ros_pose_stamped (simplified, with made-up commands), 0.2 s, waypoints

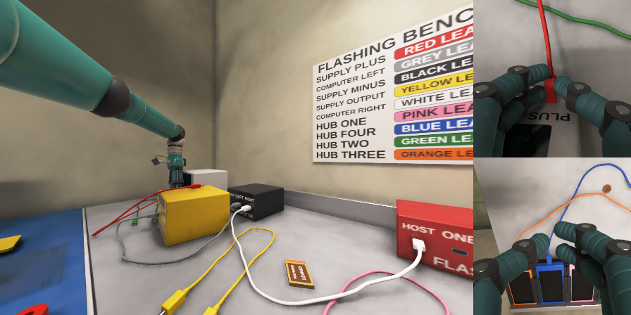R 339 -420 233, 1 0 -100, 18 98 0, 4, tips 0 -11 146, 12 10 147, -12 10 147. L 522 605 52, -9 -10 -99, 28 95 -12, 4, tips 0 10 146, 12 -10 147, -12 -12 148. Base. Head 36 0. Camera 171 53 186, 81 59 0, 59 -81 0
right_pose: {position: {x: 0.3387, y: -0.4202, z: 0.2332}, orientation: {x: 0.089, y: 0.996, z: 0.001, w: 0.002}}
right_gripper: {position: 0.0038}
right_thumb: {thumb_x: 0.0000, thumb_y: -0.0108, thumb_z: 0.1457}
right_index: {index_x: 0.0115, index_y: 0.0099, index_z: 0.1465}
right_middle: {middle_x: -0.0115, middle_y: 0.0104, middle_z: 0.1466}
left_pose: {position: {x: 0.5221, y: 0.6049, z: 0.0515}, orientation: {x: -0.146, y: -0.987, z: 0.054, w: 0.037}}
left_gripper: {position: 0.0036}
left_thumb: {thumb_x: 0.0000, thumb_y: 0.0099, thumb_z: 0.1455}
left_index: {index_x: 0.0115, index_y: -0.0099, index_z: 0.1467}
left_middle: {middle_x: -0.0115, middle_y: -0.0116, middle_z: 0.1476}
base: {forward: 0.0000, left: 0.0000, turn_left: 0.000}
head: {pan: 0.629, tilt: 0.000}

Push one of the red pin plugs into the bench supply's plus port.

right_pose: {position: {x: 0.3388, y: -0.4201, z: 0.2332}, orientation: {x: 0.089, y: 0.996, z: 0.001, w: 0.002}}
right_gripper: {position: 0.0050}
right_thumb: {thumb_x: 0.0000, thumb_y: -0.0107, thumb_z: 0.1458}
right_index: {index_x: 0.0115, index_y: 0.0107, index_z: 0.1470}
right_middle: {middle_x: -0.0115, middle_y: 0.0103, middle_z: 0.1466}
left_pose: {position: {x: 0.5194, y: 0.6071, z: 0.0517}, orientation: {x: -0.142, y: -0.988, z: 0.051, w: 0.041}}
left_gripper: {position: 0.0000}
left_thumb: {thumb_x: 0.0000, thumb_y: -0.0022, thumb_z: 0.1396}
left_index: {index_x: 0.0115, index_y: 0.0005, index_z: 0.1428}
left_middle: {middle_x: -0.0115, middle_y: 0.0010, middle_z: 0.1424}
base: {forward: -0.0001, left: -0.0002, turn_left: 0.001}
head: {pan: 0.627, tilt: 0.000}
